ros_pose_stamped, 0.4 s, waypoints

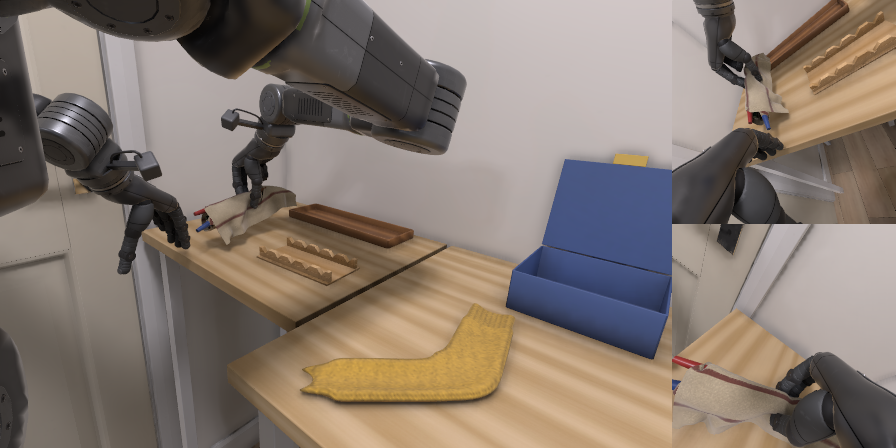R 546 -282 77, 0 0 -100, 84 54 0, 9, tips 14 32 125, 24 56 126, 6 56 126, -10 43 56, -22 42 51. L 369 -133 38, 5 8 -100, -82 57 0, 96, tips 15 12 123, 21 -106 124, 4 -106 125, -13 -107 122, -28 -104 102. Base. Camera -242 -285 273, 93 -22 -30, -22 -97 3
right_pose: {position: {x: 0.5463, y: -0.2823, z: 0.0773}, orientation: {x: 0.479, y: 0.878, z: -0.001, w: 0.000}}
right_gripper: {position: 0.0087}
right_thumb: {thumb_x: 0.0144, thumb_y: 0.0325, thumb_z: 0.1246}
right_index: {index_x: 0.0243, index_y: 0.0562, index_z: 0.1260}
right_middle: {middle_x: 0.0059, middle_y: 0.0562, middle_z: 0.1256}
right_ring: {ring_x: -0.0103, ring_y: 0.0427, ring_z: 0.0561}
right_little: {little_x: -0.0219, little_y: 0.0416, little_z: 0.0511}
left_pose: {position: {x: 0.3693, y: -0.1331, z: 0.0375}, orientation: {x: -0.465, y: 0.884, z: 0.023, w: 0.038}}
left_gripper: {position: 0.0960}
left_thumb: {thumb_x: 0.0148, thumb_y: 0.0123, thumb_z: 0.1228}
left_index: {index_x: 0.0208, index_y: -0.1057, index_z: 0.1240}
left_middle: {middle_x: 0.0042, middle_y: -0.1064, middle_z: 0.1253}
left_ring: {ring_x: -0.0126, ring_y: -0.1068, ring_z: 0.1219}
left_little: {little_x: -0.0277, little_y: -0.1040, little_z: 0.1023}
base: {forward: 0.0000, left: 0.0000, turn_left: 0.000}

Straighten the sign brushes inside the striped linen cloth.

right_pose: {position: {x: 0.5470, y: -0.2820, z: 0.0783}, orientation: {x: 0.479, y: 0.878, z: -0.001, w: 0.000}}
right_gripper: {position: 0.0005}
right_thumb: {thumb_x: 0.0155, thumb_y: 0.0437, thumb_z: 0.1214}
right_index: {index_x: 0.0222, index_y: 0.0485, index_z: 0.1228}
right_middle: {middle_x: 0.0056, middle_y: 0.0507, middle_z: 0.1233}
right_ring: {ring_x: -0.0102, ring_y: 0.0426, ring_z: 0.0571}
right_little: {little_x: -0.0216, little_y: 0.0415, little_z: 0.0516}
left_pose: {position: {x: 0.3723, y: -0.1378, z: 0.0395}, orientation: {x: -0.466, y: 0.884, z: 0.023, w: 0.038}}
left_thumb: {thumb_x: 0.0148, thumb_y: 0.0124, thumb_z: 0.1228}
left_index: {index_x: 0.0211, index_y: -0.1056, index_z: 0.1243}
left_middle: {middle_x: 0.0043, middle_y: -0.1059, middle_z: 0.1249}
left_little: {little_x: -0.0276, little_y: -0.1042, little_z: 0.1022}
base: {forward: 0.0001, left: 0.0000, turn_left: 0.001}
